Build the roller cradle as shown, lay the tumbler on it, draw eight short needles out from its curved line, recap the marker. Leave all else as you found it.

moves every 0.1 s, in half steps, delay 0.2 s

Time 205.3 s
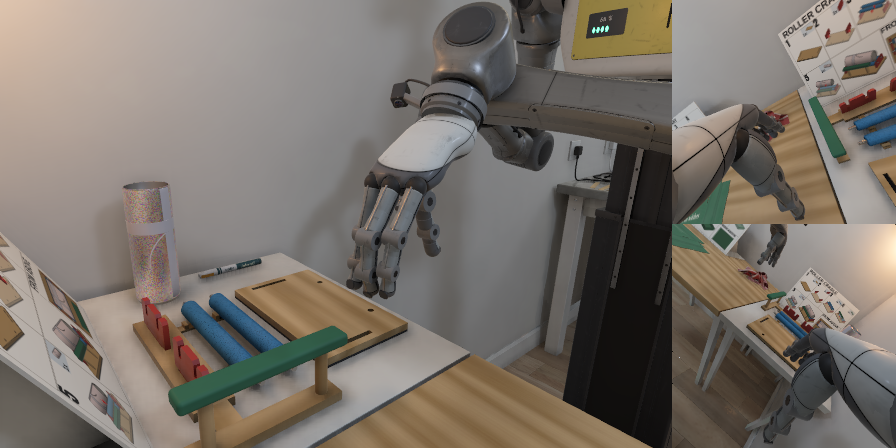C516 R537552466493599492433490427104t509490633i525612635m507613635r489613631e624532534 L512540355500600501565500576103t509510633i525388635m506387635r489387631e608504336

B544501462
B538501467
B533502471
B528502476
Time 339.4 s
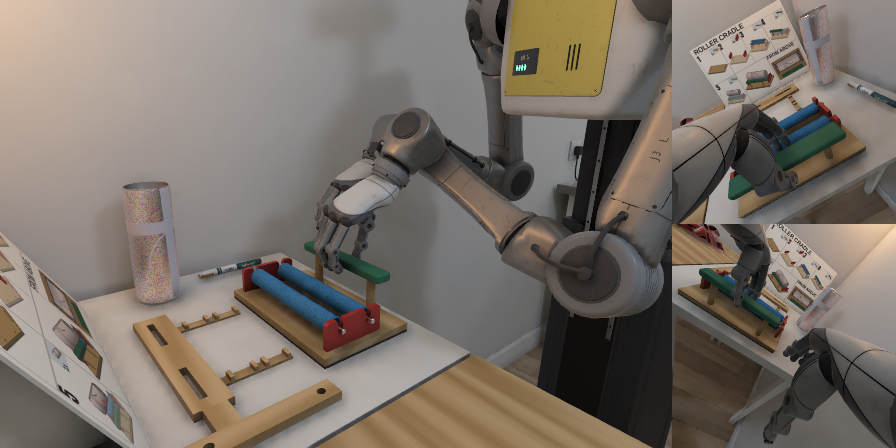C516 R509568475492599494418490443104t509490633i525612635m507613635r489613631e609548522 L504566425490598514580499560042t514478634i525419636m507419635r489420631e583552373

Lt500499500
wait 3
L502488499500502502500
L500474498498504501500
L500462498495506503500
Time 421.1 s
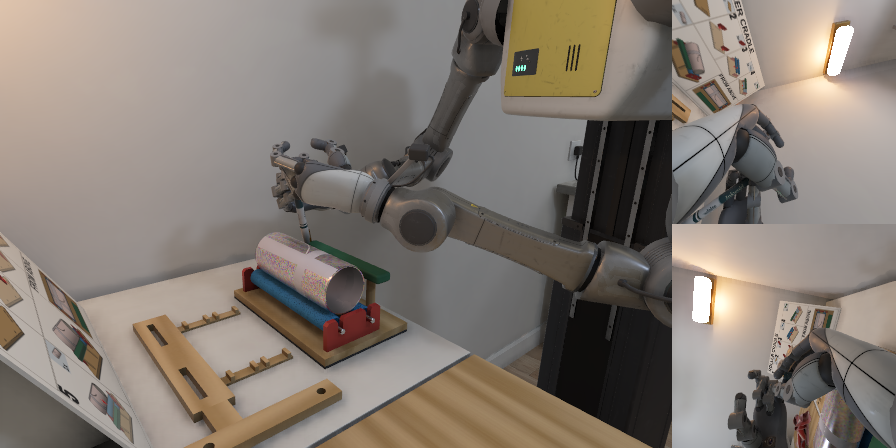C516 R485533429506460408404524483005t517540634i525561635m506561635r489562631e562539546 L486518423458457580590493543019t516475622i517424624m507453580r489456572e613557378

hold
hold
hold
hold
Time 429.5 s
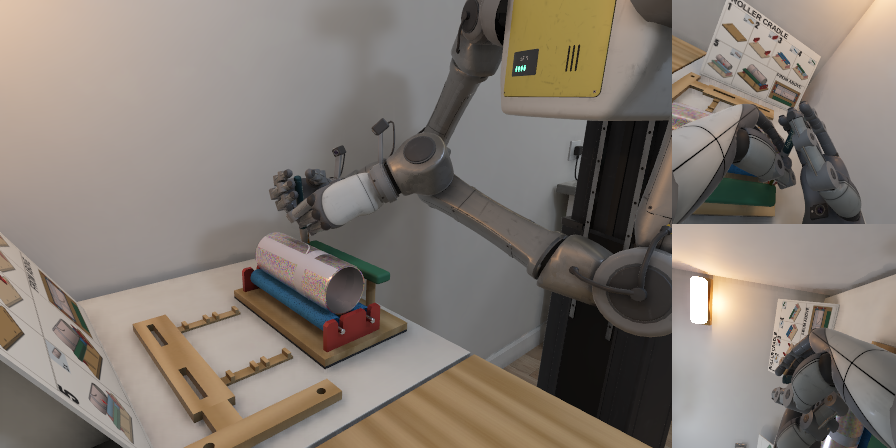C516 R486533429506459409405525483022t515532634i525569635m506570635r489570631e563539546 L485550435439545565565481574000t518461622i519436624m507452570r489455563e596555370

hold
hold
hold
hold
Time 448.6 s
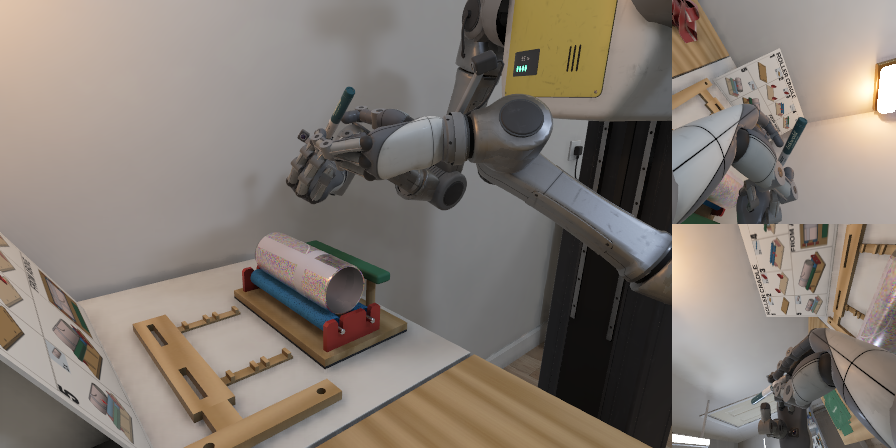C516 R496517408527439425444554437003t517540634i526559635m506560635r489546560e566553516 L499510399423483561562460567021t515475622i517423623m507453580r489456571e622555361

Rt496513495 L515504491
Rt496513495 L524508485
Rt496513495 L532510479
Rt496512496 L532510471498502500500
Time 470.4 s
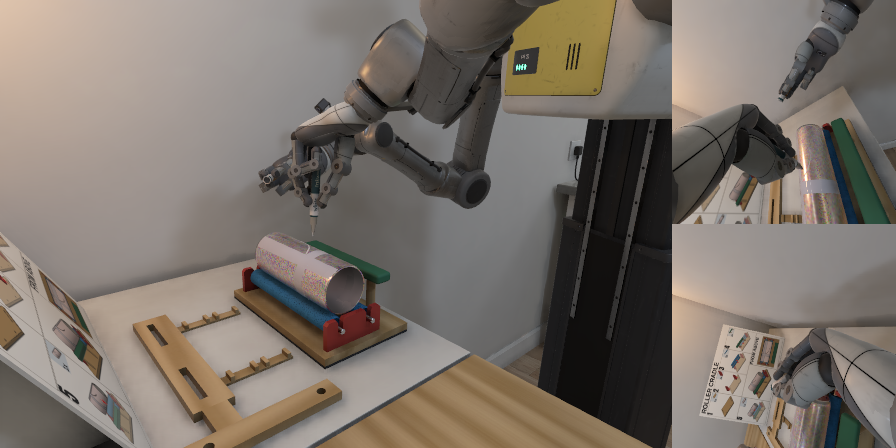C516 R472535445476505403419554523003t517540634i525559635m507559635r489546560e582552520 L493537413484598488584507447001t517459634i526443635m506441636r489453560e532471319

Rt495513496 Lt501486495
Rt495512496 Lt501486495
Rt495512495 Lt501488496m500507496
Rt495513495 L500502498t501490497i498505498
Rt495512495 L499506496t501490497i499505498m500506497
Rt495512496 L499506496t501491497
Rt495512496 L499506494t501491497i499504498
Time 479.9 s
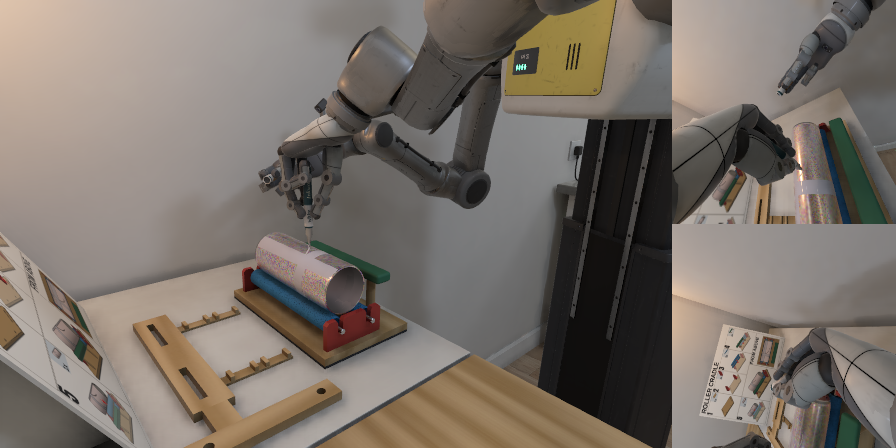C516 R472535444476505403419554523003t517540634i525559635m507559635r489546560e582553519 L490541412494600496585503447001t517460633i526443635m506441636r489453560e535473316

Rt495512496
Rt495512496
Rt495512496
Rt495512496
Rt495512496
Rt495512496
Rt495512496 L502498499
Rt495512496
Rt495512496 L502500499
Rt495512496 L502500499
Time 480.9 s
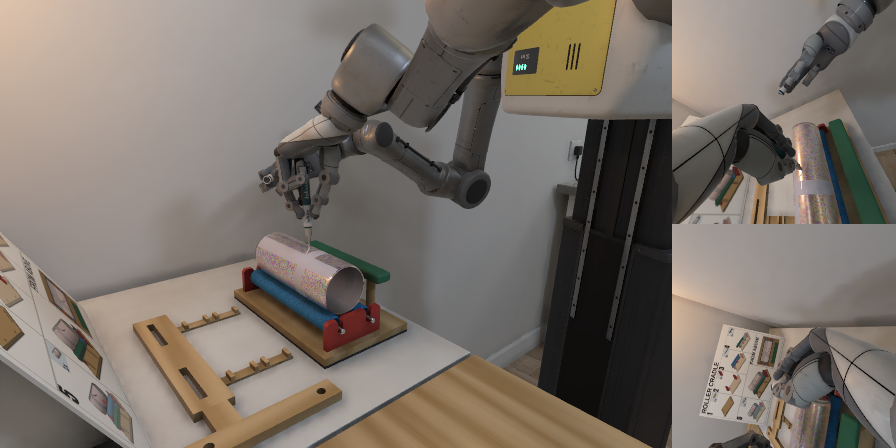C516 R472535444476505403419554523003t517540634i525559635m507559635r489546560e582553519 L490541412497600498585502447001t517460633i526443635m506441636r489453560e536472315

Rt495512496
Rt495512496 L502498499
Rt495512496 L502500499
Rt495512496
Rt495512496
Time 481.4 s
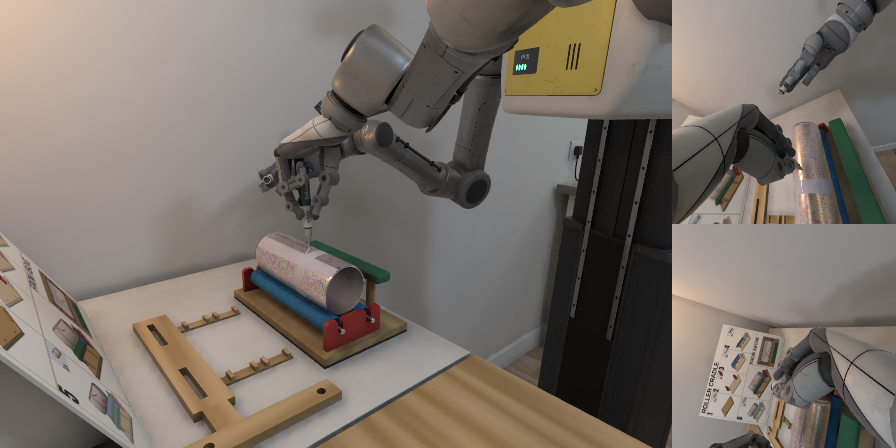C516 R472535444476505403419554523003t517540634i525559635m507559635r489546560e582553519 L490541411497600498585502447001t517460633i526443635m506441636r489453560e536472315

Rt495512496 L502500500
Rt495512496
Rt495512496
Rt495512496 L504500499
Rt495512496
Rt495512496 L502498500
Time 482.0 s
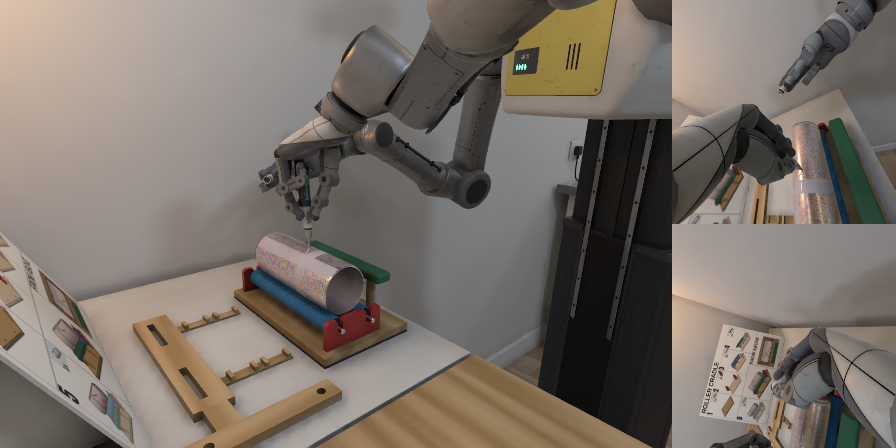C516 R472535444476505403419554523003t517540634i525559635m507559635r489546560e582552519 L490542411496600498585502447001t517460633i526443635m506441636r489453560e536472315

Rt495512496 L502498500
Rt495512496
Rt495512496
Rt495512496
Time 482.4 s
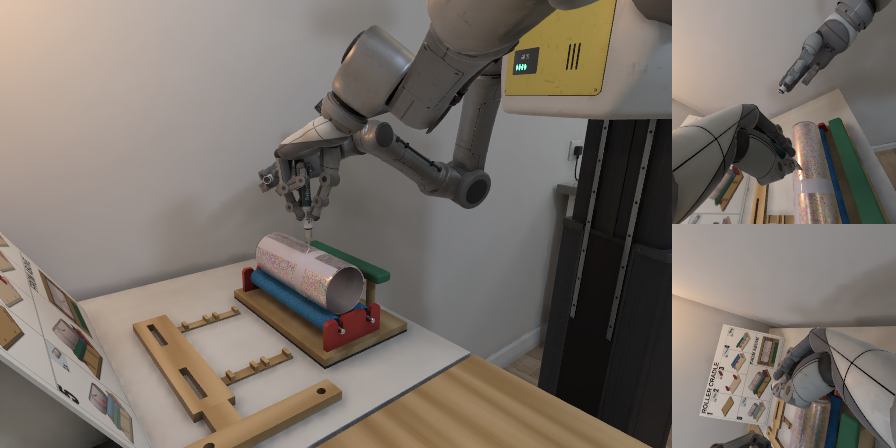C516 R472535444476505403419554523003t517540634i525559635m507559635r489546560e582553519 L490541411496600498585502447001t517460633i526443635m506441636r489453560e536472315

Rt495512496
Rt495512496
Rt495512496
Rt495512496
Rt495513496
Rt495513496 L502500500
Rt495513496
Rt495512496
Rt495512496 L500500502
Rt495512496
Rt495513496i500497499 L500498502
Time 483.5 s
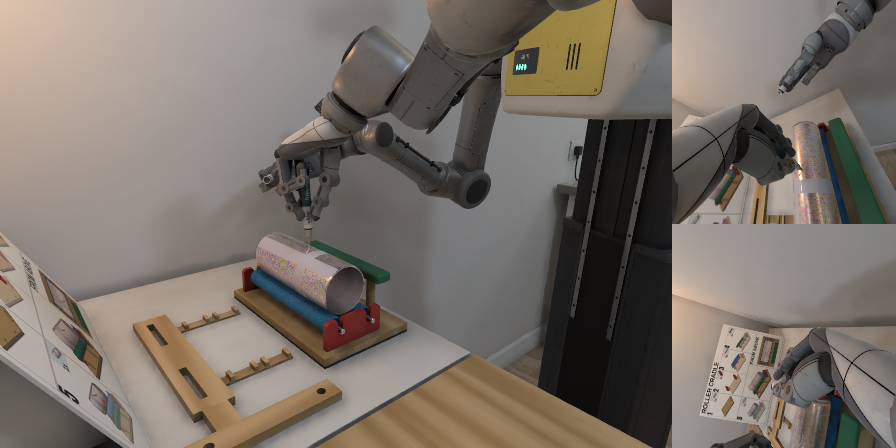C516 R472535444476505403419554523003t517540634i525559635m507559635r489546560e582552519 L490542411496600498585502447001t517460633i526443635m506441636r489453560e536472315

Rt495513496 L500498502
Rt495513496 L499500504
Rt495512495 L499500504
Rt495512495m500491495 L500498502
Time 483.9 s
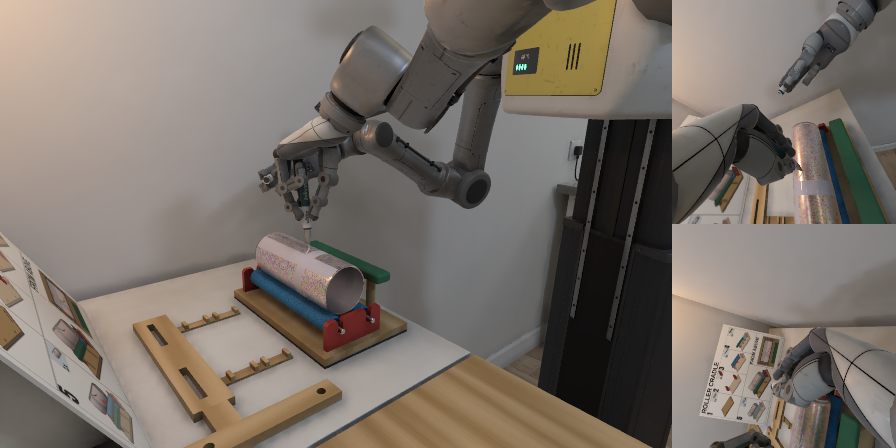C516 R472535444476505403419554523003t517540634i526559635m507559635r489546560e582553519 L489542412497600498585502447001t517460633i526443635m506441636r489453560e535472315

Rt495512495 L500498502
Rt495512496 L500500502
Rt495512496m499491496 L500500502
Rt495512496m499492496 L500498502
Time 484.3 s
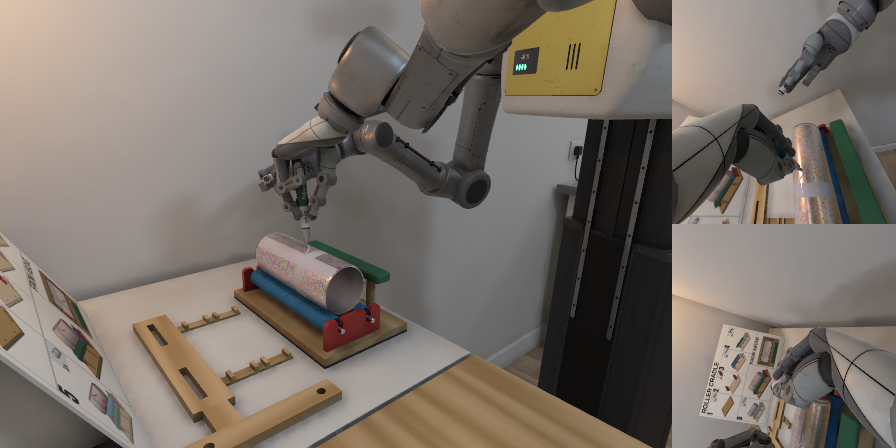C516 R472535444476505403419554523003t517540634i526559635m508560635r489546560e582553519 L489542412497600498585502447001t517460633i526443635m506441636r489453560e535472316

Rt495513496m499491496 L500498502
Rt495512496 L500500502
Rt495512496 L500500502
Rt495512496 L500500502
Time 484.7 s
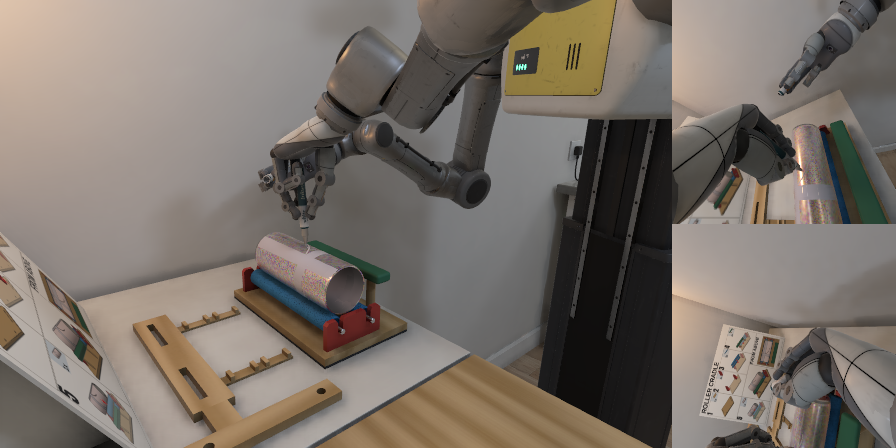C516 R472535444476505403419554523003t517540634i526559635m508560635r489546560e582553519 L488542413497600498585502447001t517460633i526443635m506441636r489453560e535472317

Rt495512496 L500498502
Rt495512496 L500498502
Rt495512496 L500500502
Rt495512496
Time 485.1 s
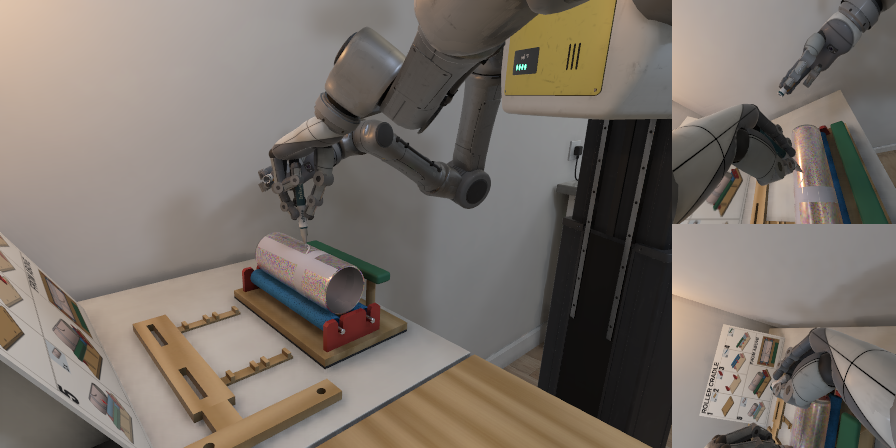C516 R472535444476505403419554523003t517540634i526559635m508560636r489546560e582553519 L488542413497600498585502447001t517460633i526443635m506441636r489453560e534472317

Rt495512496
Rt495512496
Rt495512496
Rt495512496
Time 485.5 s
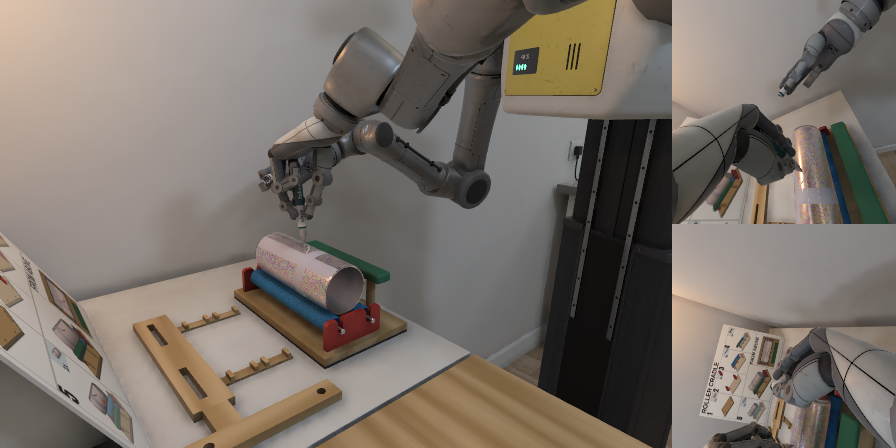C516 R472535444476505403419554523003t517540634i526559635m508560636r489546560e582553519 L487542413497600498585502447001t517460633i526443635m506441636r489453560e534472317

Rt495512496 L500498500
Rt495512496 L500496500
Rt495512496 L502494500
Rt495512496m499490495 L502492499
Rt495512496 L504492501
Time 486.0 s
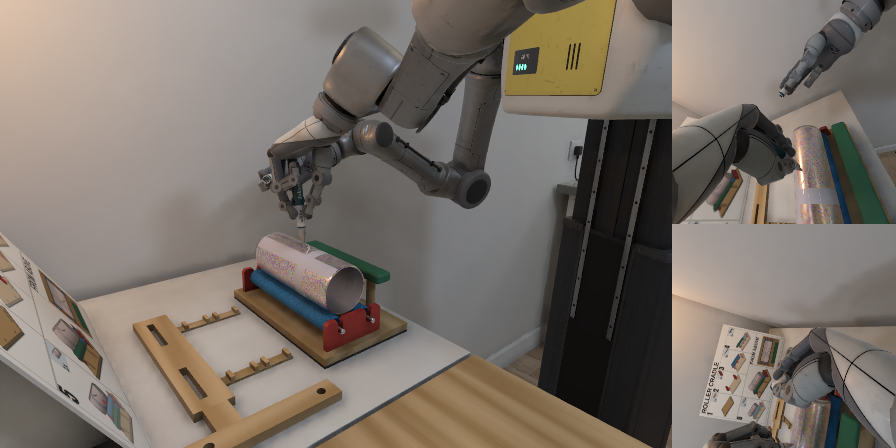C516 R472535444476505403419554523003t517540634i526559635m508560636r489546560e582553519 L487542413497600498585502447001t517460633i526443635m506441636r489453560e534472317

Rt495512496 L507492504
Rt495512496 L511494505
Rt495512496i499498499m498491495 L512496503
Rt495512496 L512500503
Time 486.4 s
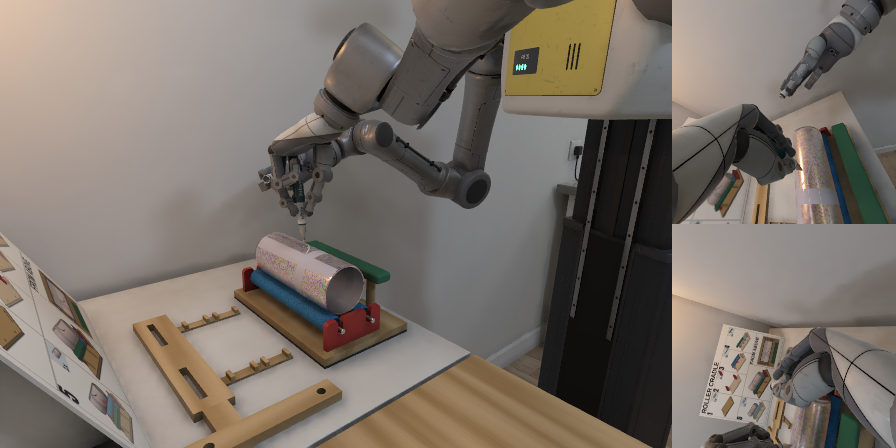C516 R472535444476505403419554523003t517540634i526559635m508560636r489546560e582553519 L488540414497600498585502447001t517460633i526443635m506441636r489453560e534471317

Rt495512496m499490495 L510502502
Rt495512496i499497499 L508502502
Rt495512496
Rt495512496
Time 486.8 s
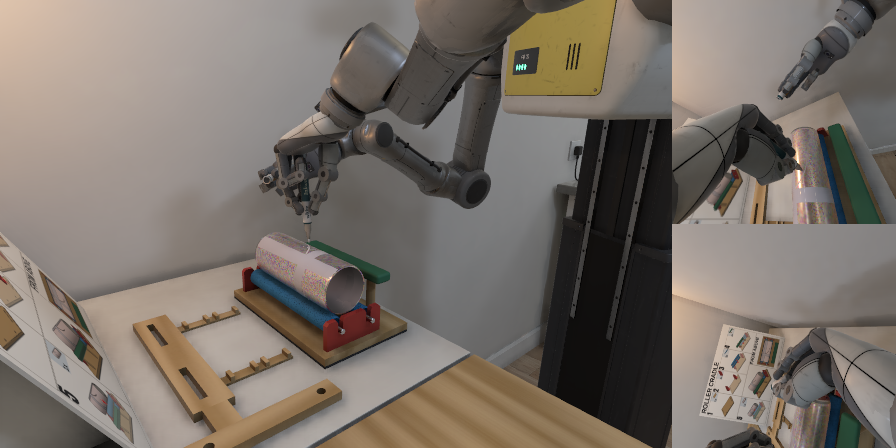C516 R472535444476505403419554523003t517540634i526559635m506559635r489546560e582553519 L490540414496600498585502447001t517460633i526443635m506441636r489453560e534472317

Rt495512496
Rt495512496
Rt495512496
Rt495512496
Rt495512496
Rt495512496 L502500500
Rt495512496
Rt495512496 L502500500
Rt495512496 L502500500
Rt495512496 L502500500
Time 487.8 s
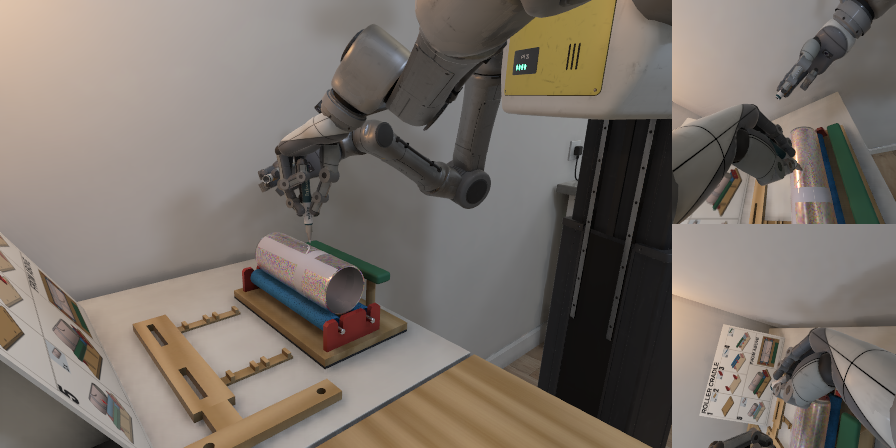C516 R472535444476505403419554523003t517540634i526559635m507559635r489546560e582553519 L490541415497600498585502447001t517460633i526443635m506441636r489453560e534473317

Rt495512496
Rt495512496 L502500500
Rt495512496
Rt495512496 L500500498
Rt495512496
Rt495512496 L502500500
Rt495512496 L504500501
Rt495512496
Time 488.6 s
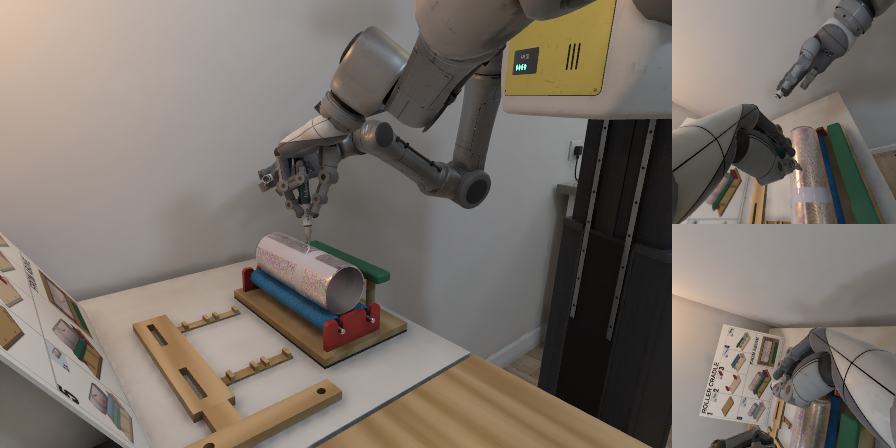C516 R472535444476505403419554523003t517540634i526559635m507559635r489546560e582553519 L490541415497600498585502447001t517460633i526443635m506441636r489453560e534473317

Rt495512496 L502500500
Rt495512496
Rt495512496 L502500499
Rt495512496 L502500499
Rt495512496
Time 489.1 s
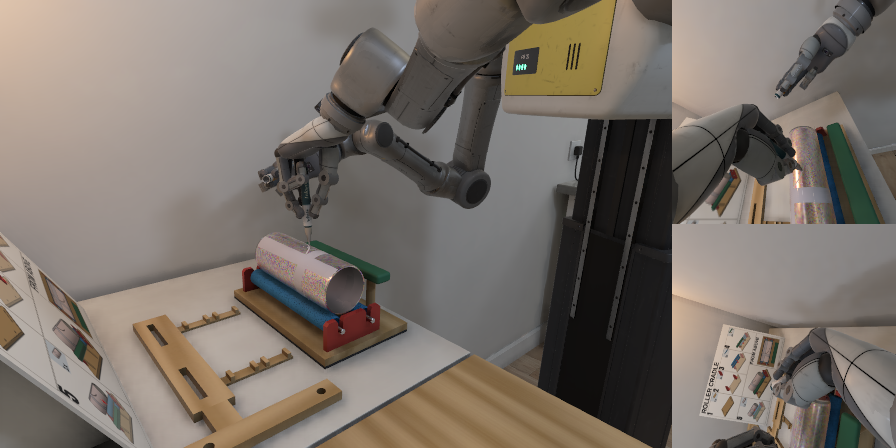C516 R472535444476505403419554523003t517540634i526559635m507559635r489546560e582553519 L490542415497600498585502447001t517460633i526443635m506441636r489453560e534474318

Rt495512496 L502500500
Rt495512496
Rt495512496 L502498500
Rt495512496
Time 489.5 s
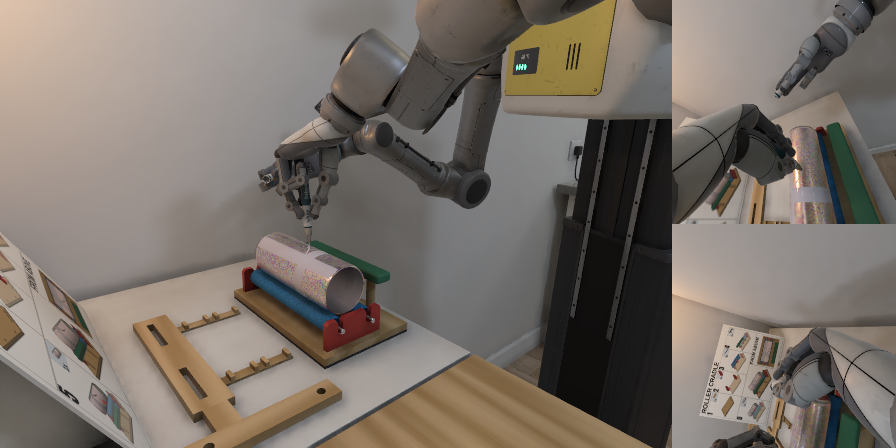C516 R472535444476505403419554523003t517540634i526559635m507559635r489546560e582552519 L490542415496600498585502447001t517460633i526443635m506441636r489453560e534474318

Rt495512496
Rt495512496
Rt495512496
Rt495512496
Rt495512496
Rt495512496
Rt495512496 L502500499
Rt495512496
Rt495512496
Rt495512496
Rt495512496 L500500500
Rt495512496 L498500501
Rt495512496 L500498502
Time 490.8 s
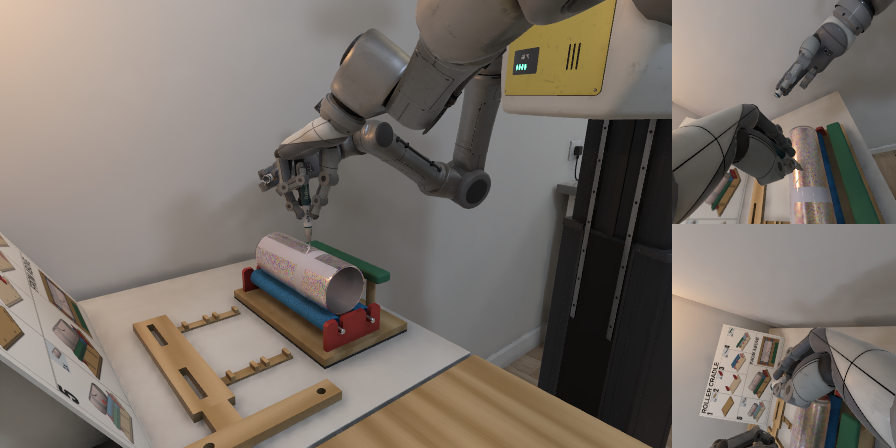C516 R472535444476505403419554523003t517540634i526559635m507559635r489546560e582552519 L490542415496600498585502447001t517460633i526443635m506441636r489453560e534474318

Rt495512496 L500498502
Rt495512496 L500498502
Rt495512496i499498500 L500500502
Rt495512496 L498500501
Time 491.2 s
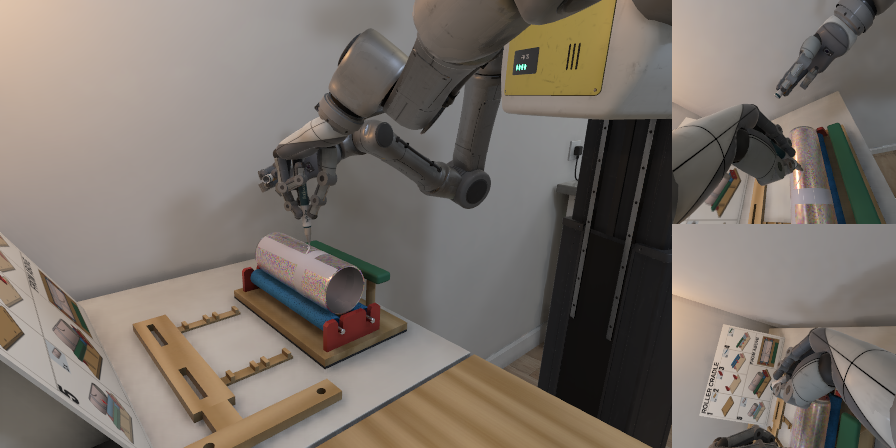C516 R472535444476505403419554523003t517540634i526559635m507559635r489546560e582553519 L489542415497600498585502447001t517460633i526443635m506441636r489453560e534474318

Rt495512496i499497499
Rt495512496 L500498500
Rt496510497m499491496 L500498502
Rt496510496i500498499 L498498501
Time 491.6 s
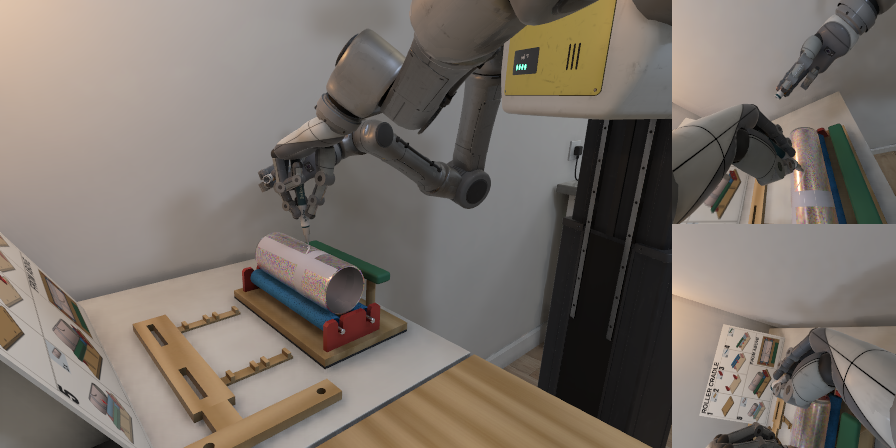C516 R472535444476505403419554523003t517540634i526560635m507559635r489546560e582553519 L488542415497600498585502447001t517460633i526443635m506441636r489453560e533474318

Rt496511496 L498500501
Rt496511496m499491495
Rt496509498i499499500m499492496 L500498500
Rt496508498 L498498500
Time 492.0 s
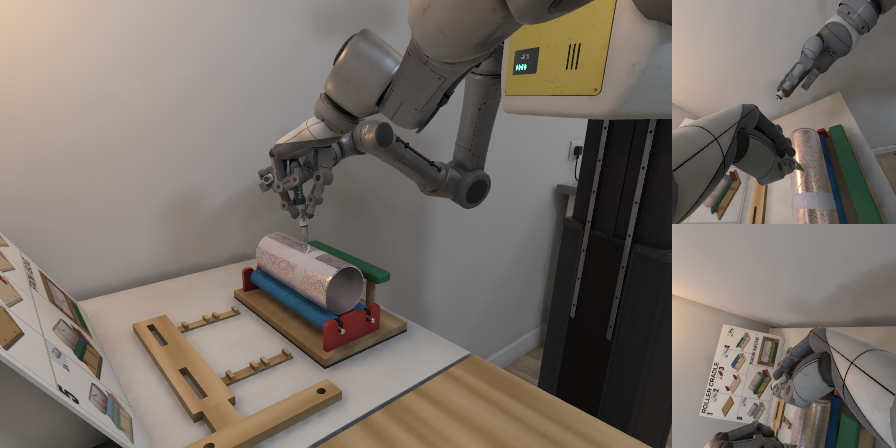C516 R472535444476505403419554523003t517540634i526559635m507559635r489546560e582553519 L488542416497600498585502447001t517460633i526443635m506441636r489453560e533474319

Rt496509497 L498500501
Rt496509497 L498500501
Rt496509497 L500498502
Rt496509497 L500498502
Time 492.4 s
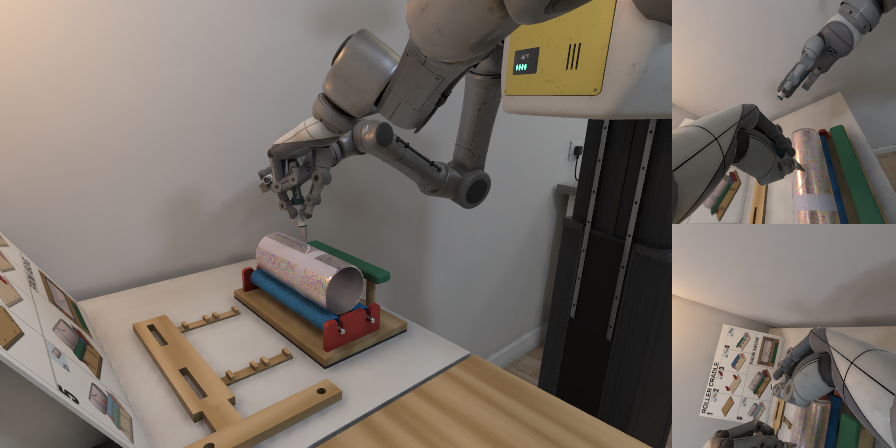C516 R472535444476505403419554523003t517540634i526560635m506559635r489546560e582553519 L487542416497600498585502447001t517460633i526443635m506441636r489453560e533474319

Rt496509497
Rt496509497
Rt496509497
Rt496509497
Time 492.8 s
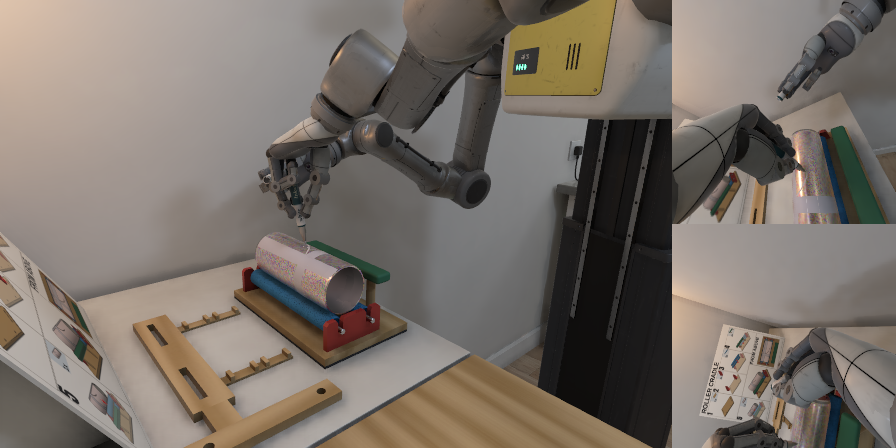C516 R472535444476505403419554523003t517540634i526560635m506559635r489546560e582553519 L486542416497600498585501447001t517459633i526443635m506441636r489453560e532474320

Rt496509497
Rt496509497m500493496 L502498500
Rt496509497 L502496500
Rt496509497 L502492500
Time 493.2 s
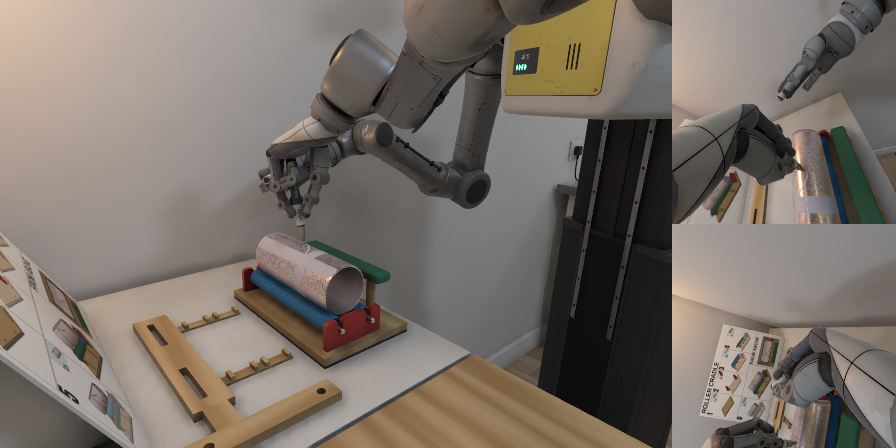C516 R472535444476505403419554523003t517540634i526560635m506559635r489546560e582553519 L486542416497600498585502447001t517459633i526443635m506441636r489453560e532474320

Rt496509497m500493497 L502490500
Rt496509497 L504492501
Rt496509497 L507494504
Rt496509497 L509498504
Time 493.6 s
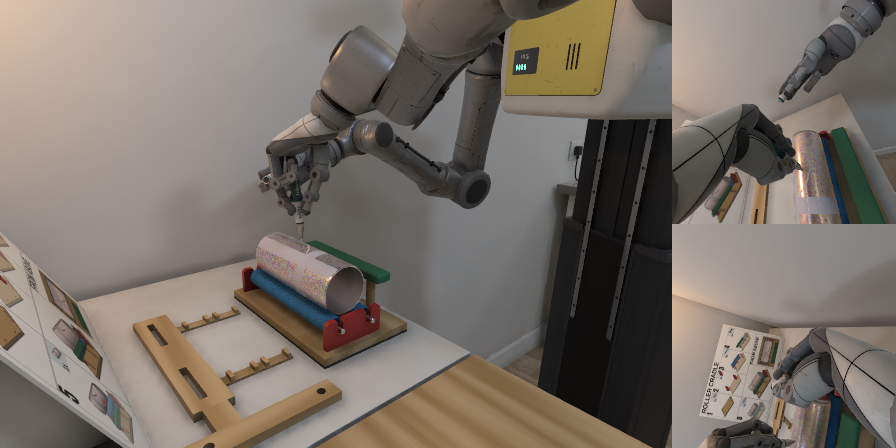C516 R472535444476505403419554523004t517540634i526560635m507560635r489546560e582553519 L486541416497600498585502447001t517460633i526443635m506441636r489453560e532473320

Rt496509497 L511500505
Rt496509497 L511502505
Rt496509497 L509504504
Rt496509497i499498499
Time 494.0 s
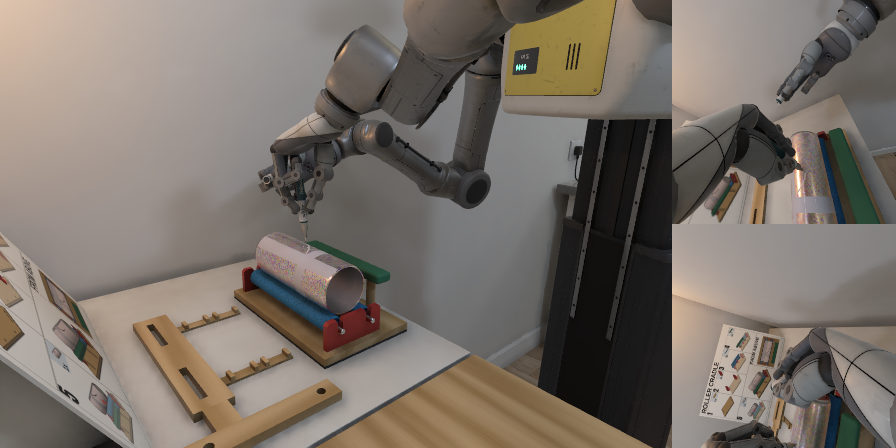C516 R472535444476505403419554523004t517540634i526560635m507560635r489546560e582553519 L488541417496600498585502447001t517460633i526443635m506441636r489453560e532473320

Rt496509497 L504500501
Rt496509497 L504500501
Rt496509497
Rt496509497
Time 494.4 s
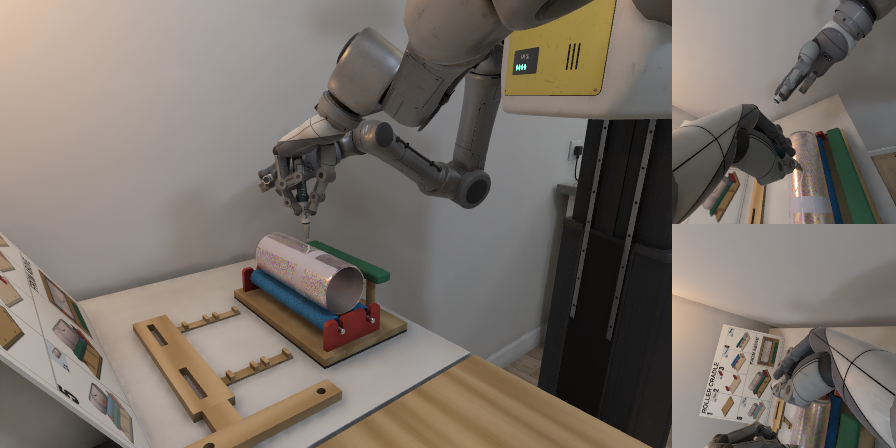C516 R472535444476505403419554523004t517540634i525560635m507560635r489546560e582552519 L489541418496600498585502447001t517460633i526443635m506441636r489453560e532474320

Rt496509497i500497499
Rt496509497
Rt496509497 L504496501497500503500
Rt496509497 L505496503494500507500
Rt496509497 L511496505493500511500
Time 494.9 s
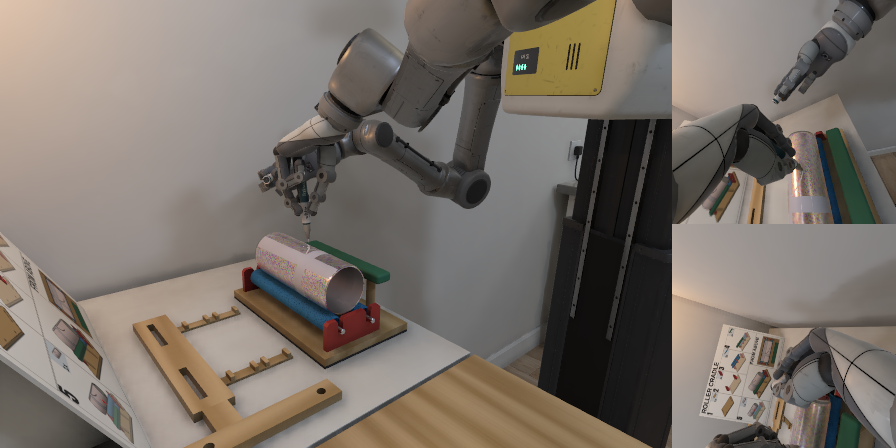C516 R472535444476505403419554523004t517540634i526560635m507560635r489546560e582553519 L489541418496600498585502447001t517460633i526443635m506441636r489453560e532474320

Rt496509497i499498499 L515496508490500514500
Rt496509497 L515498508486500515500
Rt496509497 L514500510486500515500
Rt496509497 L514500512488500516500
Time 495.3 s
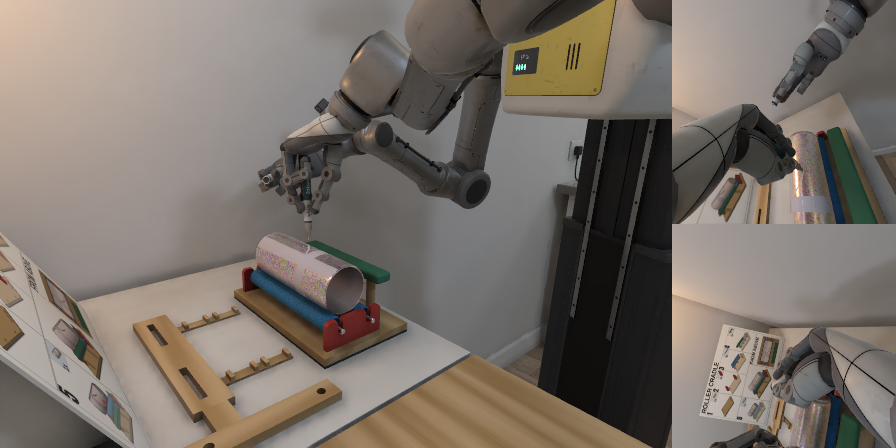C516 R472535444476505403419554523004t517540634i526560635m507560635r489546560e582553519 L490541419489599492585505447001t517460633i526443635m506441636r489453560e531476322

Rt496509497 L514502510488500516500e485510529
Rt496509497 L513502507486500517500
Rt496509497 L512504509486500517500
Rt496509497 L511504507488500514500
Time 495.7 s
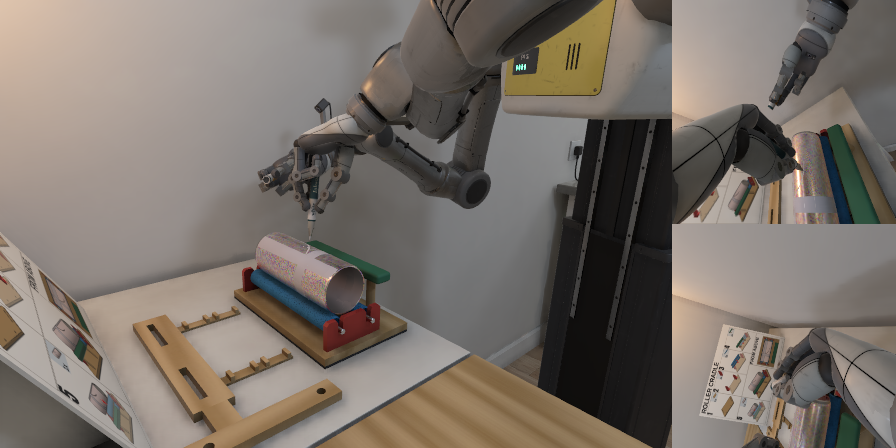C516 R472535445476505403419554523004t517540634i526560635m507560635r489546560e582553519 L492541420477596483584510447001t517460633i526443635m506441636r489453560e528479328

Rt496509497 L509502504492500508500
Rt496509497m499492496
Rt496509497 L502500500500500502500
Rt496509497
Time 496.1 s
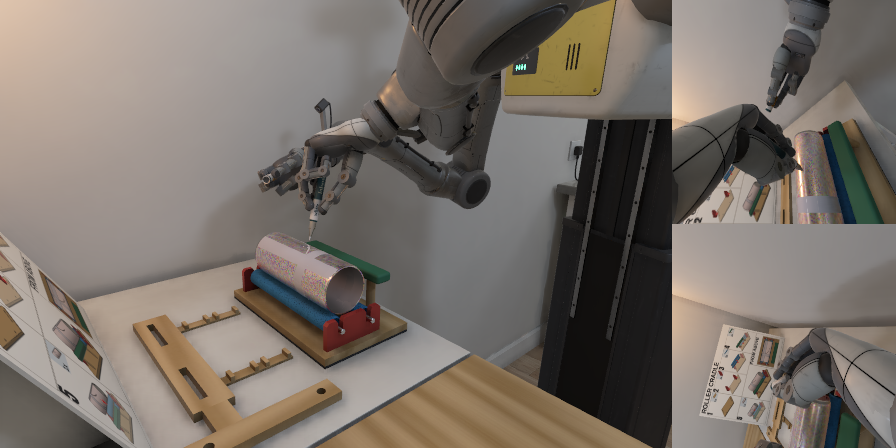C516 R472535445476505403419554523004t517540634i526560635m507560635r489546560e582553519 L494542422468591475583514445001t517459633i526443635m506441636r489453560e526482333

Rt496509497
Rt496509497
Rt496509497 L502500500
Rt496509497 L500502502
Rt496509497 L497504503
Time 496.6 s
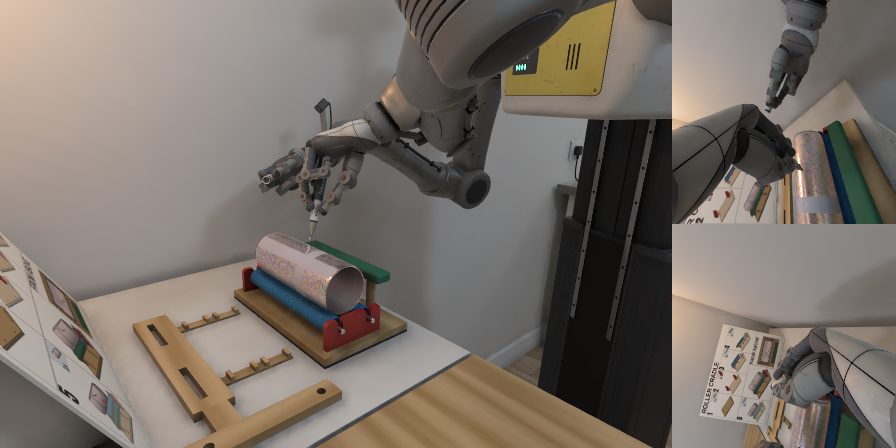C516 R472535445476505403419554523003t517540634i526560635m507559635r489546560e582553519 L494542422467591475583515445001t517459633i526443635m506441636r489453560e525482334

Rt496509497
Rt496509497 L500500500
Rt496509497 L502500500
Rt496509497
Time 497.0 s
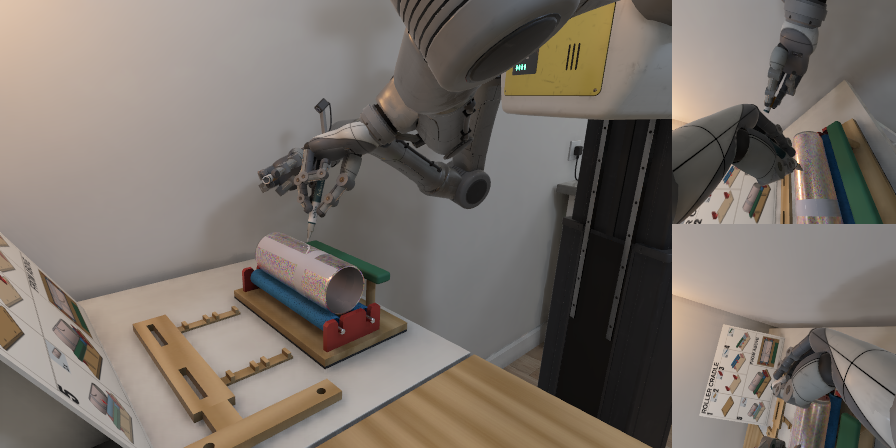C516 R472535445476505403419554523003t517540634i526560635m507559635r489546560e582553519 L493543422467591475583515445001t517459633i526443635m506441636r489453560e525483334

Rt496509497i500498500
Rt496509497
Rt496509497
Rt496509497
